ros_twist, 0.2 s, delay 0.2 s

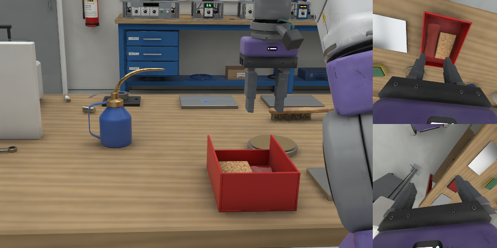R 428 25 1234, 0 0 -100, 0 100 0, 94. L 344 498 1051, 0 0 -100, -71 70 0, 44. Camera -361 77 1273, 72 62 -31, 66 -75 2

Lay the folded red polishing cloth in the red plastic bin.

right_twist: {linear: {x: 0.000, y: 0.000, z: 0.000}, angular: {x: 0.00, y: 0.00, z: 0.00}}
right_gripper: {position: 0.094}
left_twist: {linear: {x: 0.000, y: 0.000, z: 0.000}, angular: {x: 0.00, y: 0.00, z: 0.00}}
left_gripper: {position: 0.044}
